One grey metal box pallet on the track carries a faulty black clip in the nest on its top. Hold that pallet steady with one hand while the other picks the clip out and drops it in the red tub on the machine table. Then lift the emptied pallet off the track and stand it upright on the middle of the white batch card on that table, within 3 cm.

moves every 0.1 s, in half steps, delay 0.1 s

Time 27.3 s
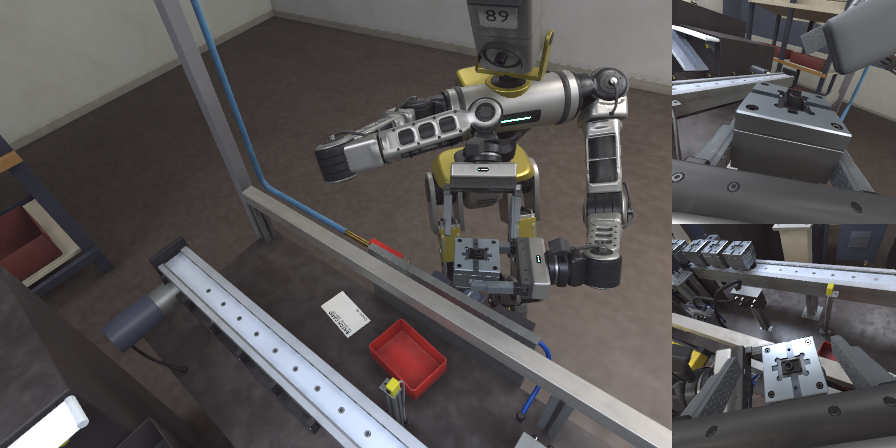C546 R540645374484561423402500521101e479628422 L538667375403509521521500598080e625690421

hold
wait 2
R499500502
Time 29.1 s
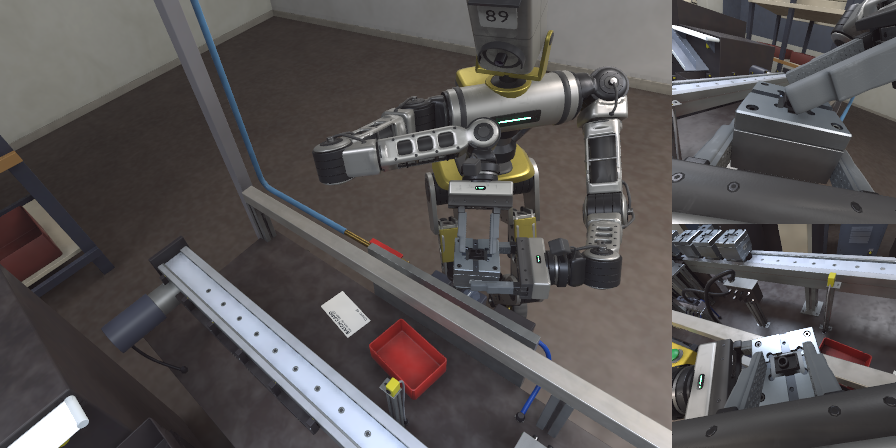C546 R540655373484562423402500521042e478630422 L538667375403509520521500598080e625690421

R499500502498500499476
hold
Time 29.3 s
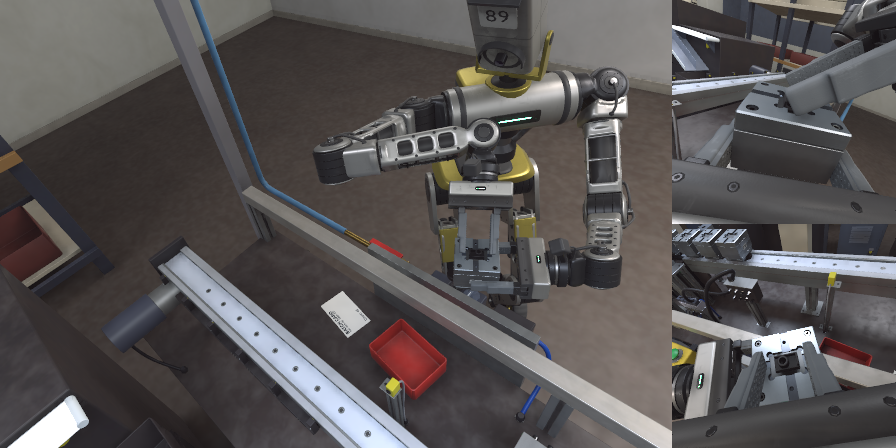C546 R540655373484562423402500521042e477630423 L538667375403509520521500598080e625690421

R502498501500500500500
hold
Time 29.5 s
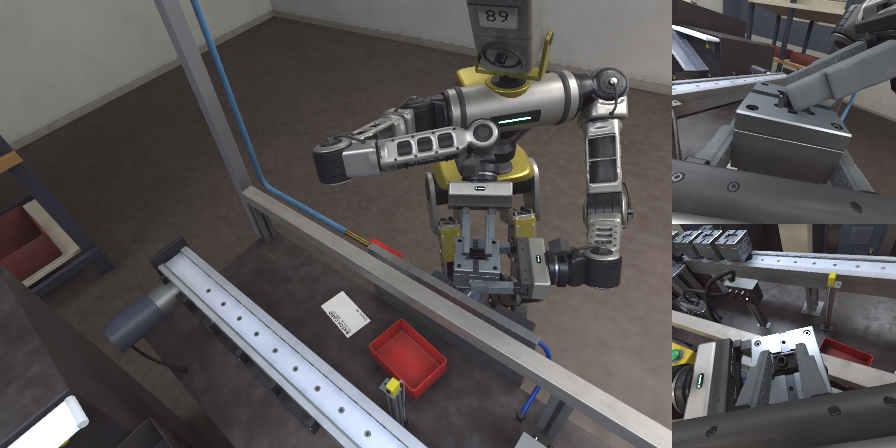C546 R540656373484561423402501521022e477630422 L538667375403509520521500598080e625690421

hold
R499496502500500500495
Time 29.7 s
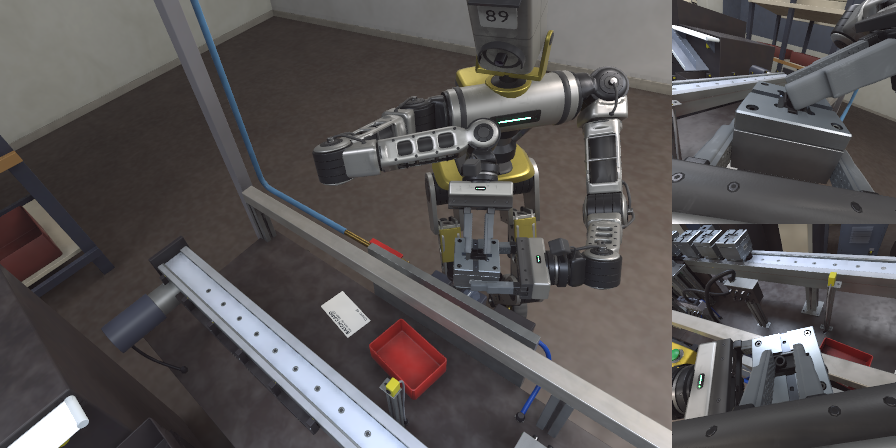C546 R540655373484561423402501521022e477630422 L538667375403509520521500598080e625690421

R499490502
R500478504
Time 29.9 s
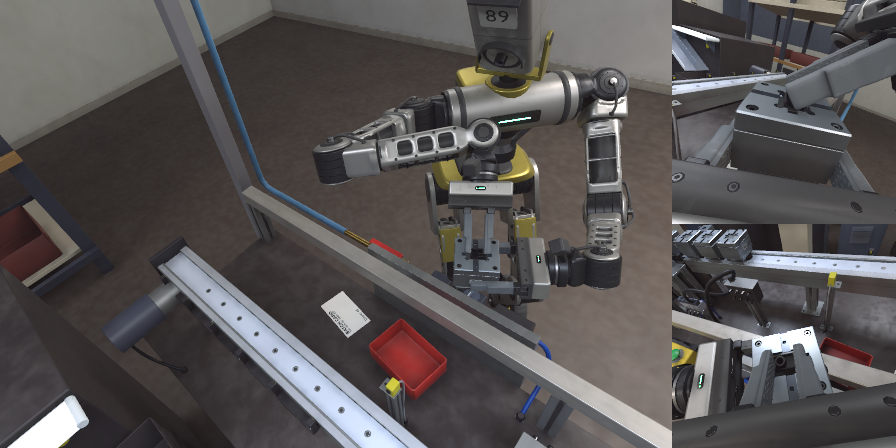C546 R540655373484562423402501521022e477630423 L538667375403509520521500598080e625690421

R502470505
R501464507
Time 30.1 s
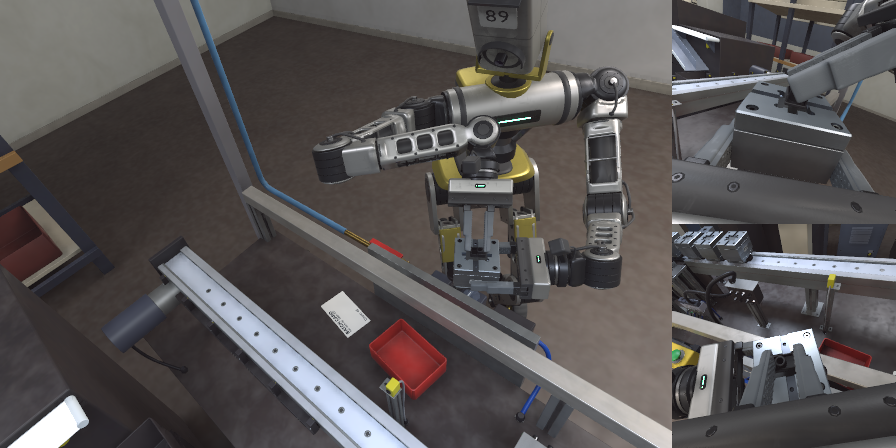C546 R540651373484562423402501521022e478628423 L538667375403509520521500598080e625690421

R500462506
R502468505
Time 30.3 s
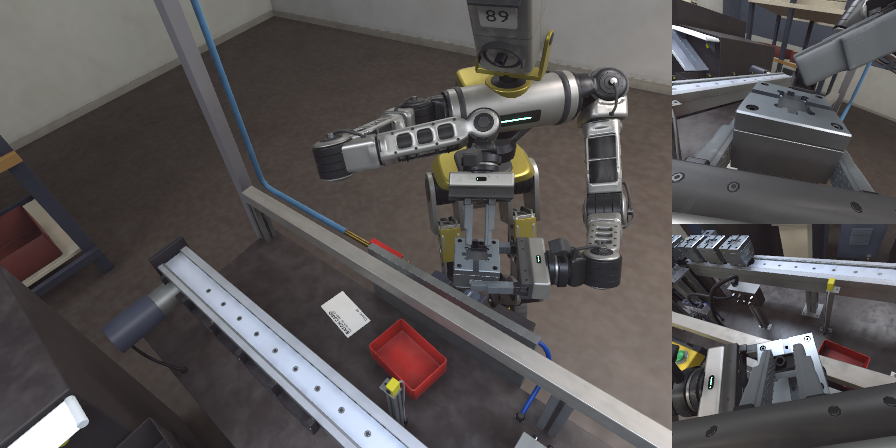C546 R540647374484562423402501521022e478627423 L538667375403509520521500598080e625690421

R502478505
R501486503
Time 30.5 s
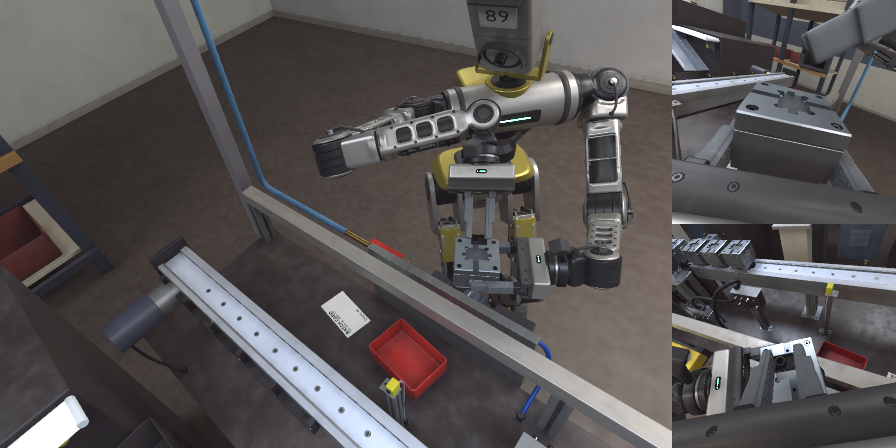C546 R540645374484562423402501521022e478625423 L538667375403509520521500598080e625690421

hold
hold
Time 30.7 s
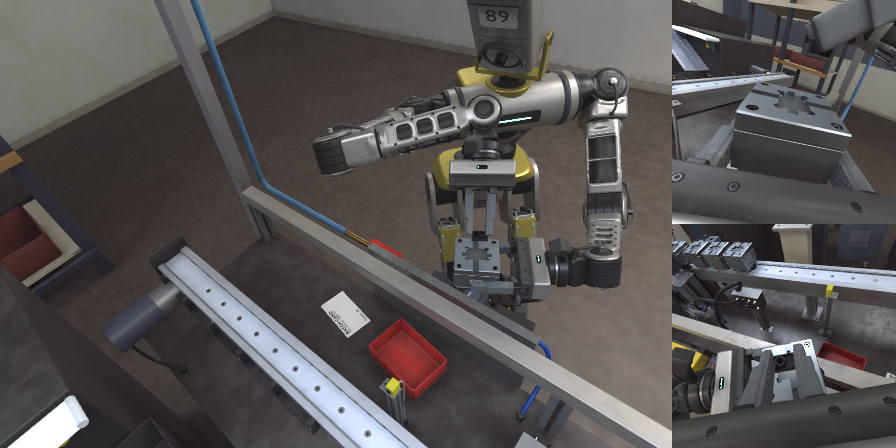C546 R540644374484562423402501521022e479625423 L538667375403509520521500598080e625690421

hold
R493504497503500499500
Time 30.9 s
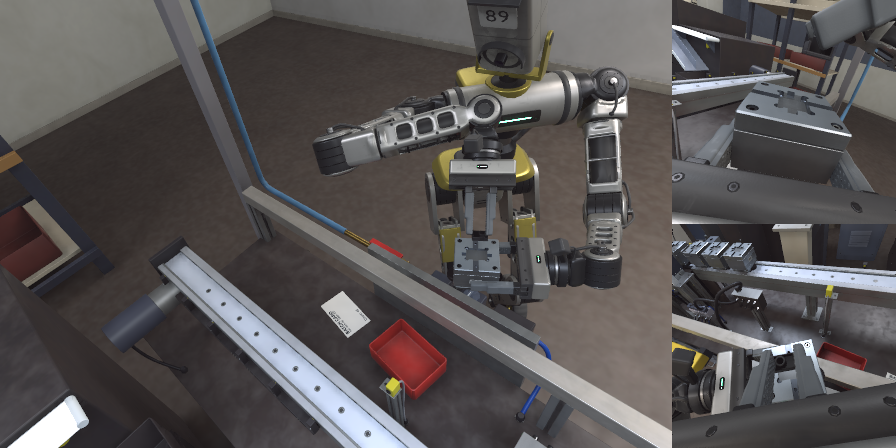C546 R540644374484561423402501521022e479625423 L538667375403509520521500598080e625690421

R480508490508502497500
R468514478513504495500
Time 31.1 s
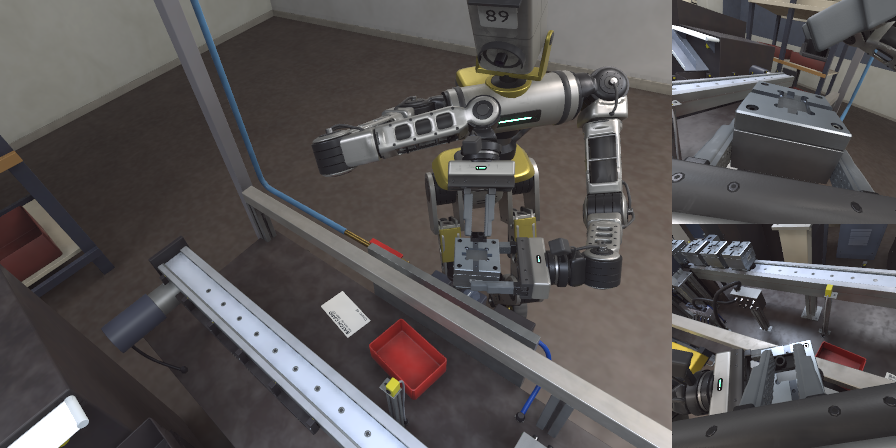C546 R538645373484564425402501522022e477626424 L538667375403509520521500598080e625690421

R456518469518506492500
R441524461525508491500
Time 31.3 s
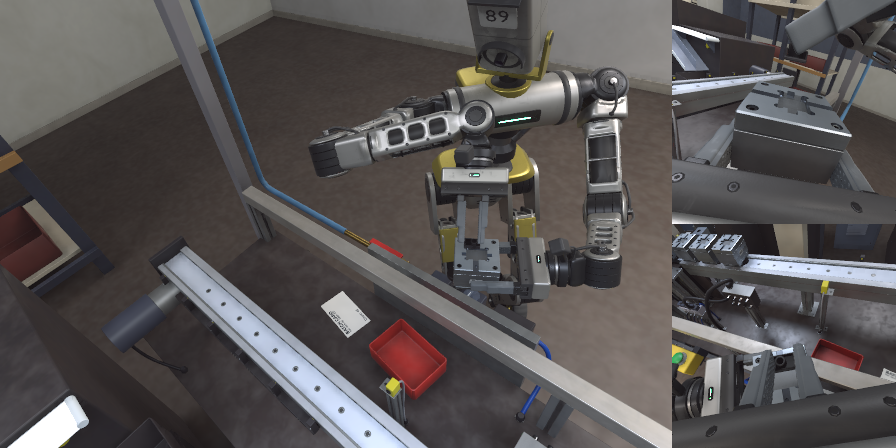C546 R533647370484569430403502524022e475628426 L538667375403509520521500598080e625690421

R428528453528510490500
R423534451531510489500
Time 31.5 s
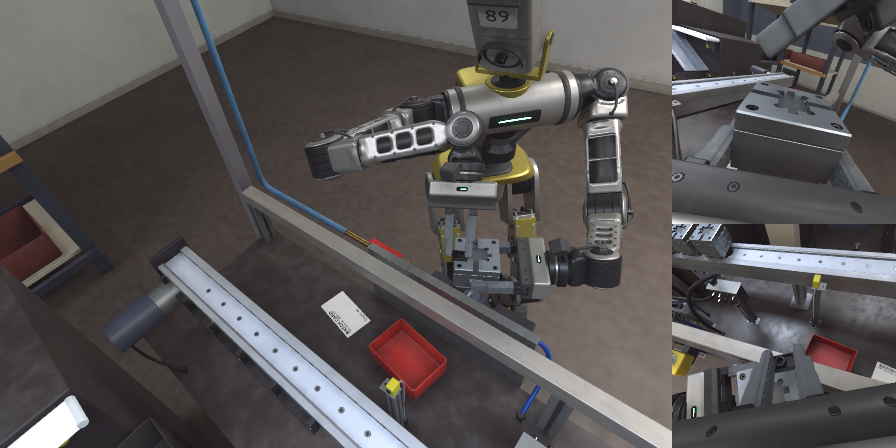C546 R523651363485579441404503529022e472631427 L538667375403509520521500598080e625690421

R426540453531510489500
R436550461530510491500e495512502
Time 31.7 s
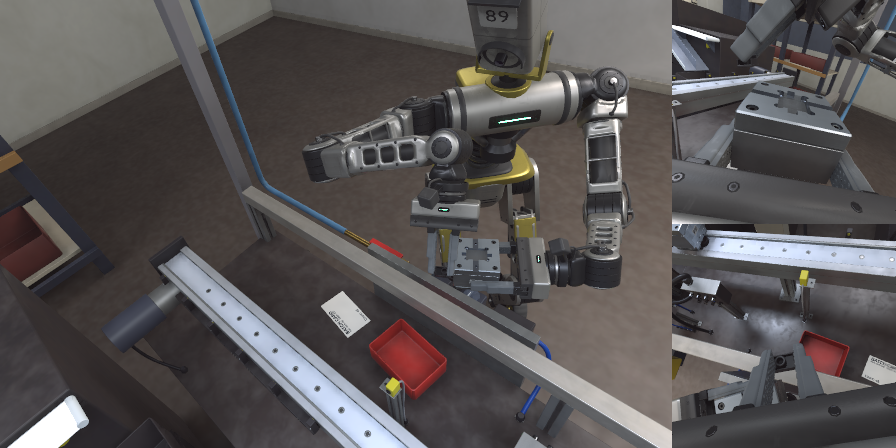C546 R515656358487587452406504533022e471633428 L538667375403509520521500598080e625690421

R447560472528510490500
R459574483525508491500
